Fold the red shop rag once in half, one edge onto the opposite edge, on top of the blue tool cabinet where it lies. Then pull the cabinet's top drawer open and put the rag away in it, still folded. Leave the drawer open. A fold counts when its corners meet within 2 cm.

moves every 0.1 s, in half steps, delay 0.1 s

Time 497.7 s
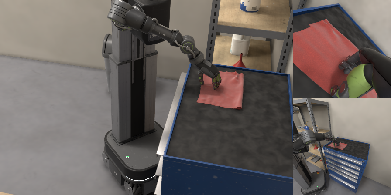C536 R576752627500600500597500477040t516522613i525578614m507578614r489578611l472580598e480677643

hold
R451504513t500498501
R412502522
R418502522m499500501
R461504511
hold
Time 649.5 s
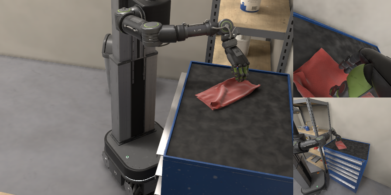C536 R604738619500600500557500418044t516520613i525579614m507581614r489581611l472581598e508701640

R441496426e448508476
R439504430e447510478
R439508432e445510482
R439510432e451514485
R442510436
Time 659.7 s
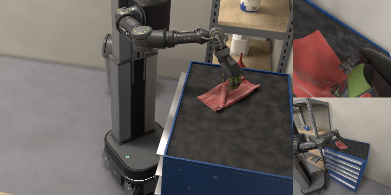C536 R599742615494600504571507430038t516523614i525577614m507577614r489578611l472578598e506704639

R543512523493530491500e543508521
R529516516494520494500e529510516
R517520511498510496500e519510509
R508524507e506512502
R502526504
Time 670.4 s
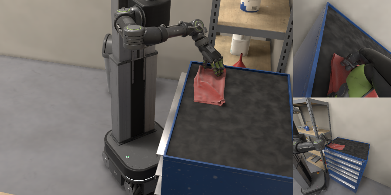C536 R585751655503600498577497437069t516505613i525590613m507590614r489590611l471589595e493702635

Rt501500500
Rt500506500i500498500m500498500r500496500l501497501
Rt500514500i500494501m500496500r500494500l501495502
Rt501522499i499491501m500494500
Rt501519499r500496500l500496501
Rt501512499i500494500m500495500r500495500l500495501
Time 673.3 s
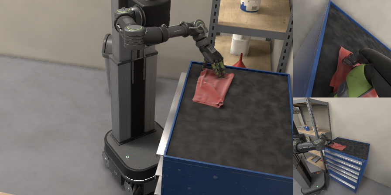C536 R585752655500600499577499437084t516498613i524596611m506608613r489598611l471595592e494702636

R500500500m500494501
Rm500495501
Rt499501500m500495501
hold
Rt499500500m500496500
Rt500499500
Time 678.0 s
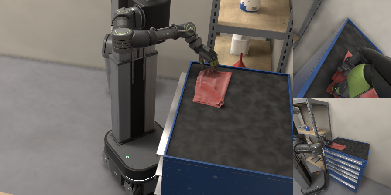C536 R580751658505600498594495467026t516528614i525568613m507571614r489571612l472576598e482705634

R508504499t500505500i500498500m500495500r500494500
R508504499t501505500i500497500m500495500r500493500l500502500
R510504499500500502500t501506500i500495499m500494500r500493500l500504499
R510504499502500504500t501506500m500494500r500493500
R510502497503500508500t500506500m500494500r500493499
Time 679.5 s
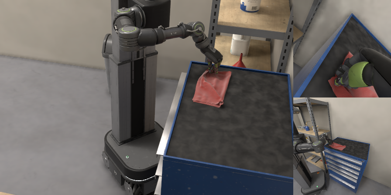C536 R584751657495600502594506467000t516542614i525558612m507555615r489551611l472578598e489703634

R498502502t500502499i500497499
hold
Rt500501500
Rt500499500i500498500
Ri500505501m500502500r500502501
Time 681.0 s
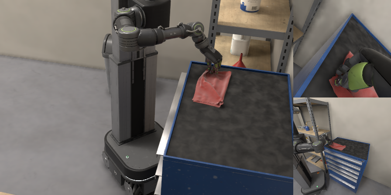C536 R583751657494600502594506467003t516541613i524562612m506559614r489556612l473581597e488703634

Rm500502500r500502501l499504499
Ri500503501m500502500l499504499
Ri500504500m500502500r500502500l500504499
R502496502m500502500l500504499
R502492502i500503500m500502500l500504498
R502484502m500502500r500502501
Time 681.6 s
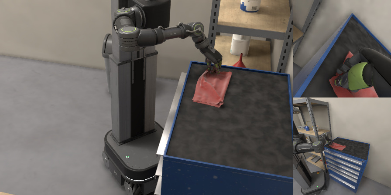C536 R583751657494600502594506467006t516541613i524565613m506561613r489555612l472588596e488703634

R500478502i500502500m500502500
R500472502m500503500l499502499e498496500
R500466502m500503500r500502500
R500472502i501502500m500503500r500502500l499502499
R502482502m500504501
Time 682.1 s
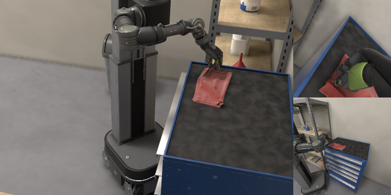C536 R583745657494600502594506467007t516541613i524563613m506565613r489557613l472587596e488701635

Rm500504501r500502500l500502499
Ri500502501m500504501r500502500
Rr500502500
Rt500495500i500503501m500496500r500506500l500490503
Rt500488500i500508501m500501500r500509499l499490503
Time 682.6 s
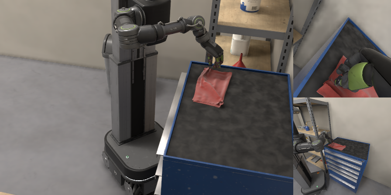C536 R583744657494600502594506467010t516541613i524564613m506570614r489560613l472586596e488701635

Rt500486500i500509501m500504500r500512499l500492502
Rl500496501
Rr500507499
hold
hold
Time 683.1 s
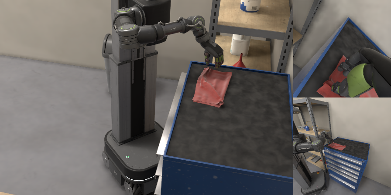C536 R583744657494600502594506467030t516527613i524573614m506573614r489573611l472575599e488701635

hold
R500500502
R496502502496502494500
R490506503495502486500
R486508505493504479500
R484510505491504479500
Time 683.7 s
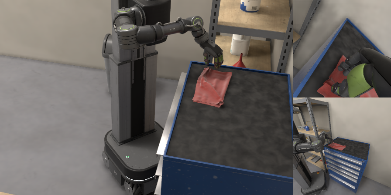C536 R582745657500600500594500466030t516527613i524573614m506573614r489574611l472575599e484702634

R488512505493504483500
R492514505497502490500
R498516504
R500520502
R502522500
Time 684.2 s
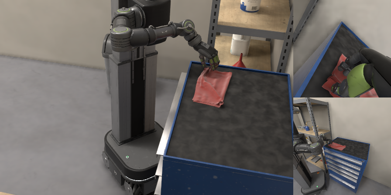C536 R580748658510599496593489464030t516527613i524573614m506573614r489574611l472575599e480704634

R502520502
R500512502
hold
hold
hold
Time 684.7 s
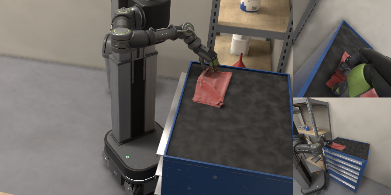C536 R580751658510599496593489464029t516528613i524573614m506573614r489574611l472575599e480705634

R498504502t500502500i500497500m500497500r500498500l500497500
R496504504t500504500i500495500m500495500r500496500l500495501
R494504504t500504500m500495500
R494504504t500504501i500496500m500494500r500496500l500499500
R494504504498500498500i500497500m500494500r500496500l500498500
R494504504498500496500t500503501i500496500m500494500l500498500
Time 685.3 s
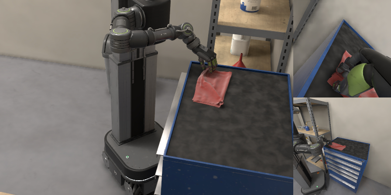C536 R579751658511599496593489464017t516534613i524567613m506566615r489569611l472571599e479705634

R494504504498500496500t500505500i500495499m500494500r500496500l500499500e488514499
R494504504498500496500t500505500m500494500r500496500
R494504504496500494500t500506500i501495499m500494500l500499500
R494504504496500494500t500505500i501495499m500494500r500496500
R496504504498500496500t500505500i501496499m500494500r500496500
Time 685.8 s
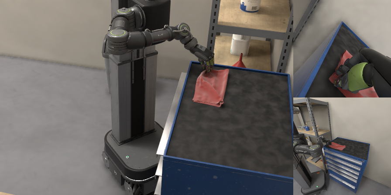C536 R577751659516599494592483464001t516541614i525559612m506558615r489564611l472569599e476707634

R498504502498500498500t500504499i500495498m500493499
R500504502500500500500t500507498i500495498m500493499r500496500
Rt500503499i499495498r500496500
Ri499497499m500497498r500496500l500504500
Rt501502499r500496500
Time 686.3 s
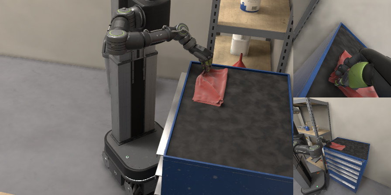C536 R577751659517598493592482464000t516541614i526556611m507555616r489558611l472569599e476707634

Ri499498500r500496500
Rr500495500
Rt501500500r500495500
R500504502i500496499
hold
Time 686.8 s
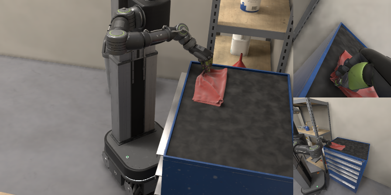C536 R577751659517598493592482464000t516541614i525556611m507555615r489553611l472573599e476707634

Ri500496499
Rt501505499i499498500m499496499
Rt501510497i499496499m499495498
Rt502514495i498495498m499494498
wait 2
R502498502
R504492500
R506488500502500504500
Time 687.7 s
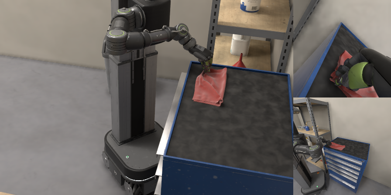C536 R577751659516598494592482464000t516542613i525556611m506555615r489551611l472573599e476707634

R508486501502500506500
R510484499503500512500
R512482495507500519500
R514484495509500521500
R512488497507500519500
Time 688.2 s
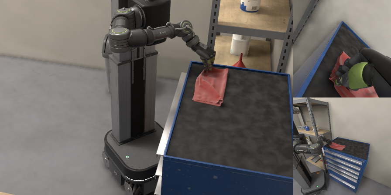C536 R579748658507600497593492464000t516542613i525556611m506554615r489551611l472573599e481703634

R508492501503500512500
hold
R500498502
hold
hold
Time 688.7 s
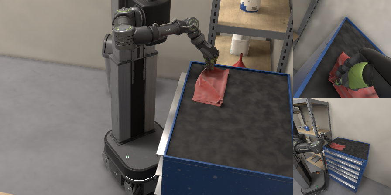C536 R580746658500600500593500464000t516542613i525556611m506554615r489551611l472573599e484702634

hold
R508500499t502515494i499492497m500494497l501499500
R514500497t504524490i498488496m499491496
R518500495t505529486i498486494m499490495
R516500495l500499500
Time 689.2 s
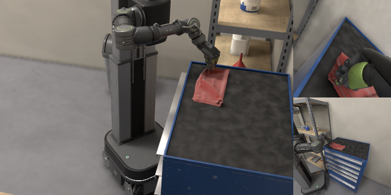C536 R582746657500600499593500464000t515543613i524555611m506554615r489551611l472572599e485701634

R517500493l500499500
R517500493
R517500493l500501500
R516500495
hold
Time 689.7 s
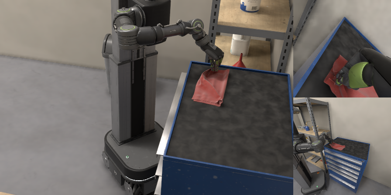C536 R586747655500600499593500464000t515543613i521550609m506555615r489551611l472572599e488701635

R504500500l500499500
hold
hold
R494500506t505524490i502493498m500491496l500501500
R485500507t505520492i502495498m500492496
R479500509t504518493i501496498m500493496
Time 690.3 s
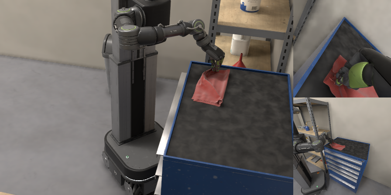C536 R585747655500600499593500464000t515544613i525551609m507555616r489551611l472572599e488701635

R477500508t503516494m499492496e480508497
R477502508t502515495i499496499m498491497
R479502507t502514495m498491497
R481504509t502513496i500496499
R483506509
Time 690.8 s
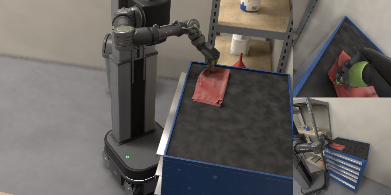C536 R580747656500600499593500464000t515543613i525551610m506555616r489551611l472572599e483702634

R485508509
R485508507
R485508507
R487508507
R492506505
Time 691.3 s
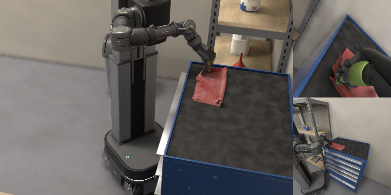C536 R576749658500600499593500464000t515543613i525551610m507555616r489551611l472572599e480703634

hold
hold
R502500502
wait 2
R506488500
R512478497
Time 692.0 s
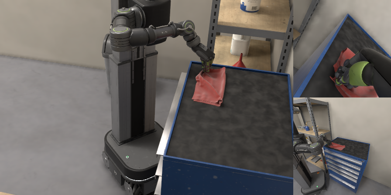C536 R576750658500600499593500464000t515543613i525551610m507555616r489551611l472572599e480703634

R517472493
R519474491
R521478489
R525484488
R527490486
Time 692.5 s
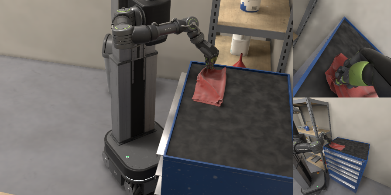C536 R580744655500600499593500464000t515544613i525551610m507555616r489551611l472572599e483700634

R527490486
R525492486e520504501
R523492488500500498500e518506501
R517494493
hold
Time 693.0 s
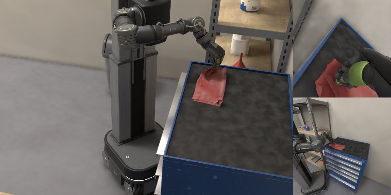C536 R586742652500600500593500464000t515544613i525552610m507555616r489551611l472572599e488701635

R502498502
hold
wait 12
R498510504498500496500
R494518506497500492500
R491526507495500490500
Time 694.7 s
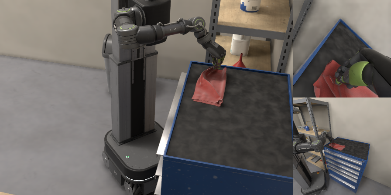C536 R586743652502600499593498464000t516544613i525552610m507555616r489551611l472572599e486701634

R491524509495500488500
R491522511
R491516513498500494500
R489510513
R489506515
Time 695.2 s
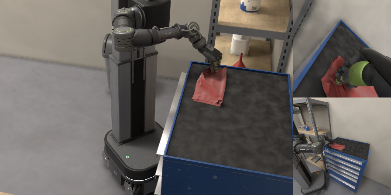C536 R584749654509599496593490464000t516544613i525552610m507555616r489551611l472572599e483704634

R489506513
R489506513
R489506513
R489504513
R489504511
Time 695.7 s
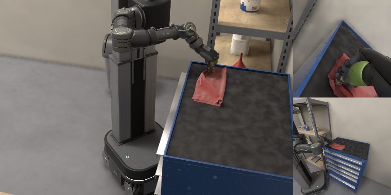C536 R581750657510599496593489464000t516544613i525552610m507555616r489551611l472572599e481704634

R489504511
R491504511
R491504511e498508500
hold
hold
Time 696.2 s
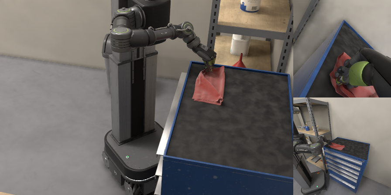C536 R579750659510599496593489464000t516544613i525551610m507555616r489551611l472572599e480705634

hold
R500504502
R500506502
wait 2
Rt499497501
Rt499498501
hold
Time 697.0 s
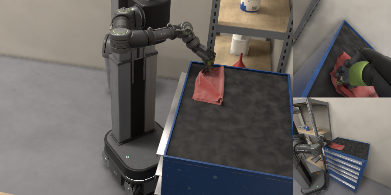C536 R579751659510599496593489464000t516543613i525551610m506554616r489551611l472572599e480705634

Rt499498500
Rt499498500
hold
Rt499498500
Rt499498500
